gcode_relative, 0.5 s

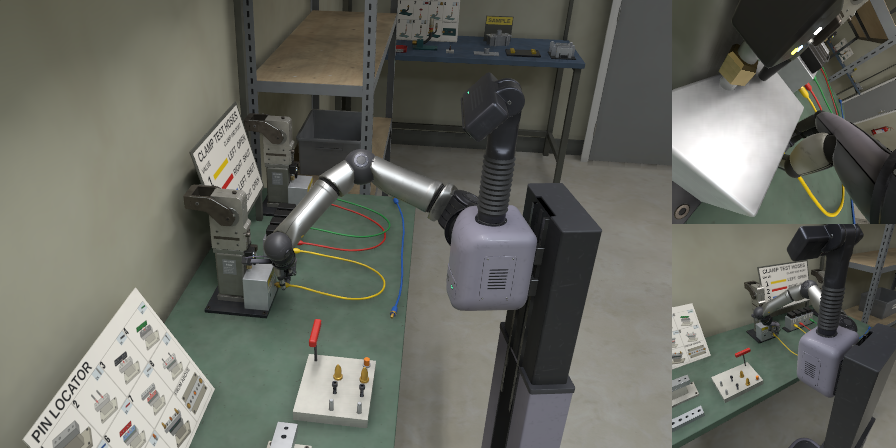R 518 -231 900, 0 0 -100, -21 -98 0, 9, tips 11 29 104, 16 51 105, 5 50 105, -8 36 47. Base. Camera 467 1251 1893, -5 -88 -48, -100 6 1

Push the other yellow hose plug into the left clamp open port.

G91 G1 X10.6 Y1.5 Z0.3 A0.0 B0.0 C0.0 S0.0
